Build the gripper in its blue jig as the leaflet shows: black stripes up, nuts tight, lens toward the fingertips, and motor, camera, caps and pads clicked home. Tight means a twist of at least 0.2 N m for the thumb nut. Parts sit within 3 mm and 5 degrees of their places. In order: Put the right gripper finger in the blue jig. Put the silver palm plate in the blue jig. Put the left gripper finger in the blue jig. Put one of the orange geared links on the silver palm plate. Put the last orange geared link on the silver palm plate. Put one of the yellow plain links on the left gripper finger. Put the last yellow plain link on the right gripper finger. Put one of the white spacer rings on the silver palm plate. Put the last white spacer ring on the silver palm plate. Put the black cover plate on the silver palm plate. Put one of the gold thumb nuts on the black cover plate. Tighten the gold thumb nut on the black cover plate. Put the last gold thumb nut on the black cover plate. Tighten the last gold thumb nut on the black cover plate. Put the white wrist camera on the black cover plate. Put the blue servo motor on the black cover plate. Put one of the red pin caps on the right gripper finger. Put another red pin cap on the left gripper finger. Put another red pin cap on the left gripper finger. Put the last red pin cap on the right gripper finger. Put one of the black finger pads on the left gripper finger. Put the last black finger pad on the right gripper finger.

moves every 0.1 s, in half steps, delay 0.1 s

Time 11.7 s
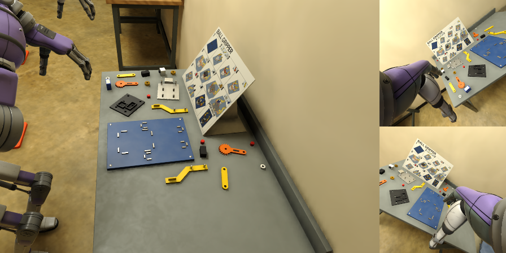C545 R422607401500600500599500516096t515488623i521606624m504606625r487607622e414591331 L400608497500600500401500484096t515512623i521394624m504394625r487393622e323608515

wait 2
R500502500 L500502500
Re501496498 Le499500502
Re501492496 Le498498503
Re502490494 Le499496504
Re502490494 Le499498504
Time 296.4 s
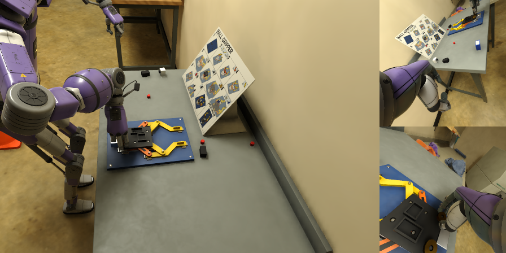C545 R457673397500600500523500403017t508530623i524561625m506563625r490543555e417605359 L419657561499600499417500556016t517475607i517431608m506456574r490460566e332588591

Rt513522492
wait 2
Rt507512498i499495499m499494498
R500498500t499500500i500499500m500500501
Rt499499500i500501500m500501500
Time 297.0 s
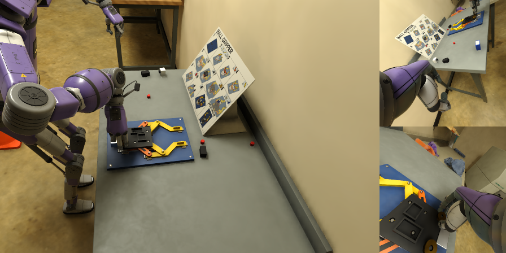C545 R457673397500600500522500403017t509530623i524562625m506563625r490543555e417605359 L419657561499600499417500556016t517475607i517431608m506456574r490460566e332588591

R503498499t499499500m501503500
Rt500498499i500502499m500503499
Rt501498500i500502500m500503500
Rt501497500i500503500m500503500
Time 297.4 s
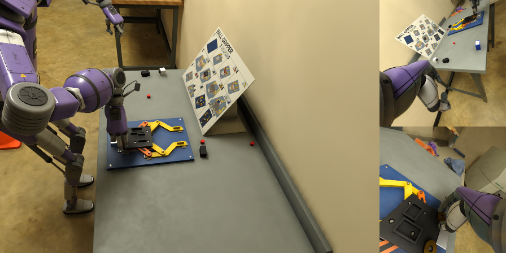C545 R457672397500600500522500402023t508527623i525564625m506566625r490543555e417605359 L419657561499600499417500556016t517475607i517431608m506456574r490460566e332588591

hold
R499498502t502499500i500502500r500499503
R499488502t504500500i499502500m500501500r500497506
R500474500t505500500i499502500r500498508
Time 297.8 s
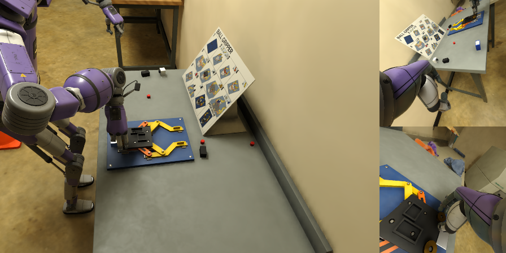C545 R457672397500600500522500402027t509525623i525566625m506568625r490543556e417605359 L419657560499600499417500556016t517475607i517431608m506456574r490460566e332588591

R498460499t504500501r500499506
R498456499r500500504
R500470500r500500503
R500492500t501500500
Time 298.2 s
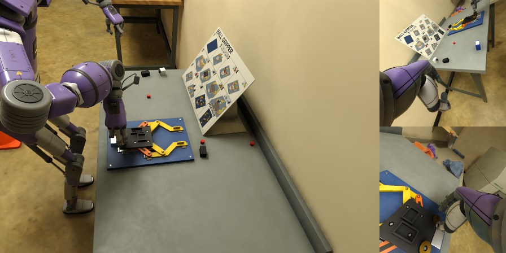C545 R457663397500600500522500402028t514525624i524568625m506569625r490540564e416602358 L419657560499600499417500556016t517475607i517431608m506456574r490460566e332588591

R500502500
hold
hold
hold
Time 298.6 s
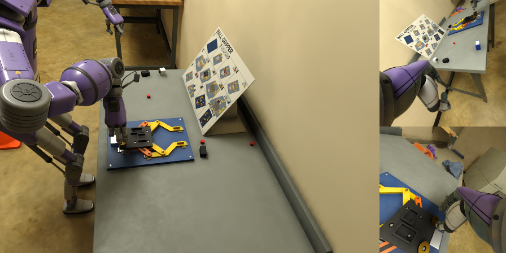C545 R457663397500600500522500402028t515525624i524568625m506569625r490540566e416602358 L419657560499600499417500556016t517475607i517431608m506456574r490460566e332588591

B500499500
B500496500
B501492500
B502488500
B503483500
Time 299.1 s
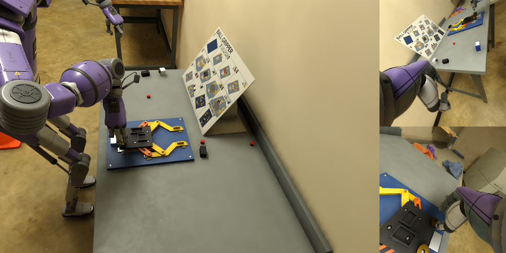C545 R457663395500600500522500402028t515525624i524568625m506569625r490540566e417602356 L419657558499600499417500556016t517475607i517431608m506456574r490460566e332588590

B503479500
B504476499
B504474499
B505470500
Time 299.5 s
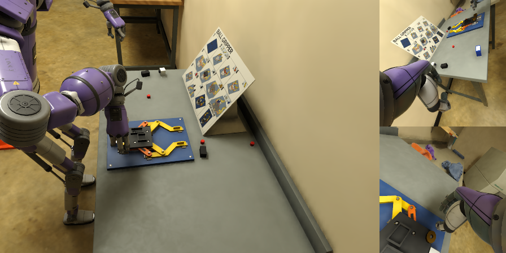C545 R461663386500600500522500402028t515525624i524568625m506569625r490540566e420602348 L423657549499600499417500556016t517475607i517431608m506456574r490460566e335588582

B505468500
B505466499
B506464499
B506464500
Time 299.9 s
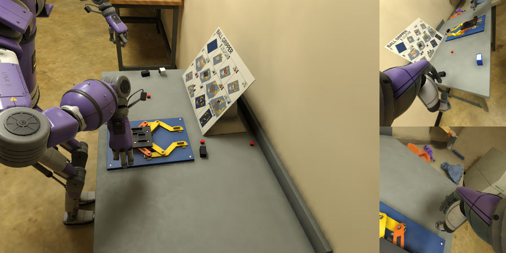C545 R466663372500600500522500402028t515525624i524568625m506569625r490540566e425602334 L428657535499600499417500556016t517475607i517431608m506456574r490460566e341588568

B506463500
B506463500
B506463499
B506464499
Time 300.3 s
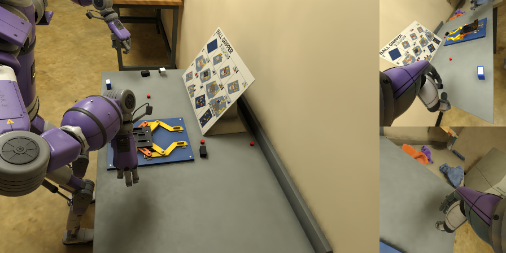C545 R472663356500600500522500402028t515525624i524568625m506569625r490540566e430602319 L434657520499600499417500556016t517475607i517431608m506456574r490460566e347588553

B506466500
B505467500
B505469500
B504472499
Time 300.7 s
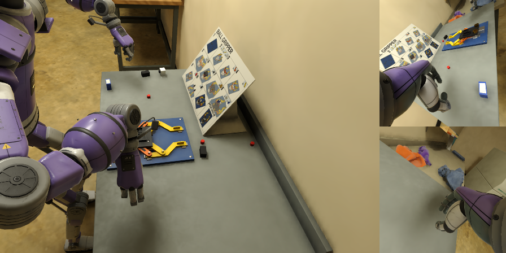C545 R477663342500600500522500402028t515525624i524568625m506569625r490540566e436602304 L440657505499600499417500556016t517475607i517431608m506456574r490460566e352588538

B504475499
B503479500
B503483500
B502487500
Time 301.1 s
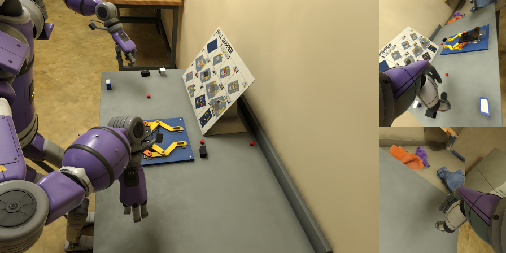C545 R481663332500600500522500402028t515525624i524568625m506569625r490540566e440602293 L444657495499600499417500556016t517475607i517431608m506456574r490460566e356588528

B502491500
B501495500
hold
hold
